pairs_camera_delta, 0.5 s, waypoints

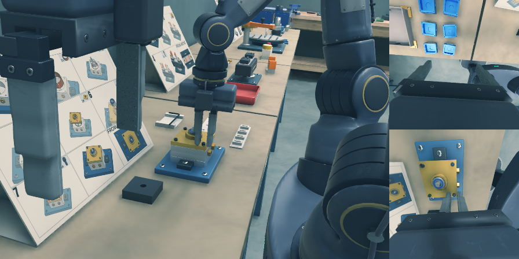R 20 20 841, -7 93 35, 97 14 -18, 14. L -73 8 291, -7 93 36, 27 -33 90, 110. Base. Camera 402, 7 -93 -36

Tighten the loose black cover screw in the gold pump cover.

R: position x=+0 y=+0 z=+0 rotation rx=+3.9 ry=-57.9 rz=-23.0 | L: position x=+0 y=+0 z=+0 rotation rx=+0.0 ry=+0.0 rz=+0.1 | base forward=+0 left=+0 turn_left=+0.0
